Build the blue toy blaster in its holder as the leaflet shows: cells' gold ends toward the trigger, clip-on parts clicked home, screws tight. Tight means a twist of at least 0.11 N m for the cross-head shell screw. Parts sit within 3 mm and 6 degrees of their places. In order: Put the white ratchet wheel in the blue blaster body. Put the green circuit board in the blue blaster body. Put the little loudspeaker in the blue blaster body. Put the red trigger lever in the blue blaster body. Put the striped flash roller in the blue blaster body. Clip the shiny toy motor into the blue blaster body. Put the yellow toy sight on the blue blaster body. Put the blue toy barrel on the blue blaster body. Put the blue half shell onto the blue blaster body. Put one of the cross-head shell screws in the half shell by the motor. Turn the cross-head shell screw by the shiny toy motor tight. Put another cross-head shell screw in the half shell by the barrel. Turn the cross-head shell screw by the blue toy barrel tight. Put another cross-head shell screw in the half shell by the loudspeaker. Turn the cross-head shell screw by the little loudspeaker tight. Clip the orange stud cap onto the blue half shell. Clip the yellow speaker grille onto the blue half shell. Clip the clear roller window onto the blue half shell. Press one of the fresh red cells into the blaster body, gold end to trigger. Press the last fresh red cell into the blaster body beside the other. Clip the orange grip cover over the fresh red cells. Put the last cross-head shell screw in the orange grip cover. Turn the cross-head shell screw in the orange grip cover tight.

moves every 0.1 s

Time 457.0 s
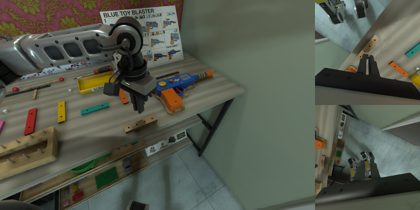C545 R580525284500600500589500454016e608478218 L485575320500600500418500557008e413530311 E512545

L510500507500482500500
L510501506500482500500
L510501506500482500500
L510500506500482500500
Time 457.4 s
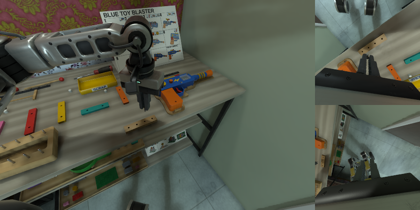C545 R580525284500600500589500454016e608478218 L489575323500600500405500532008e418530313 E512545

L510500505500482500500
L509500505501482500500
L509500505501481500500e509496503
L510500506500481500500e510496504
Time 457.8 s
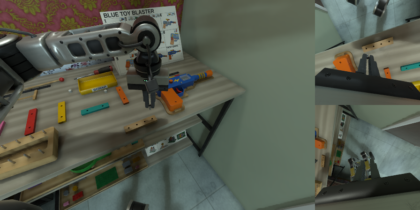C545 R580525284500600500589500454016e608478218 L493575326500600500400500503008e422529314 E512545

L510500506500482500500
L510500506500482500500
L510500506500482500500
L509500506500482500500
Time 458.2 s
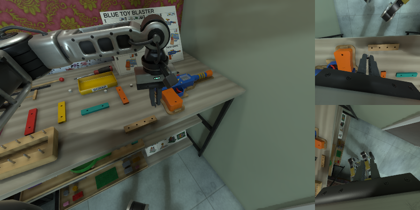C545 R580525284500600500589500454016e608478218 L498575328500600500403500476008e427529316 E512545

L510500506500482500500
L510500506501482500500
L510500506501482500500
L510500506500482499500
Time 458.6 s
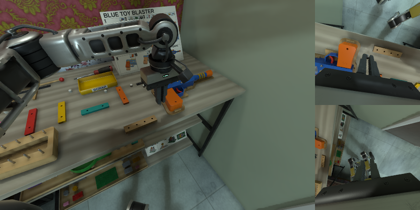C545 R580525284500600500589500454016e608478218 L502575331500600500414500450008e431528317 E512545

L510500505500482499500
L509500505500482500500
L510500506500482500500
L510500506500482500500
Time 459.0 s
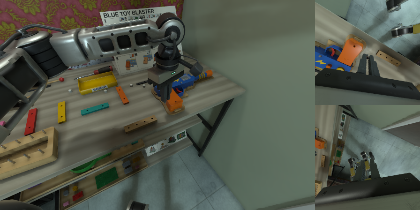C545 R580525284500600500589500454016e608478218 L507575334500600500431500428008e436528317 E512545

L511500506500482500500
L510500506500482500500
L510500506500482500500
L510500506500482500500
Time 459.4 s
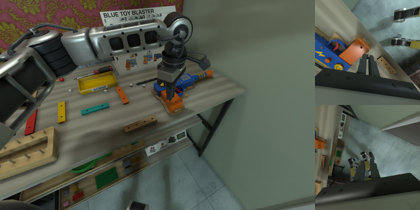C545 R580525284500600500589500454016e608478218 L511575336500600500454500411008e441528318 E512545

L511501506500482500500
L511504507501482500500
L510507508501483500500
L508507506500486499500
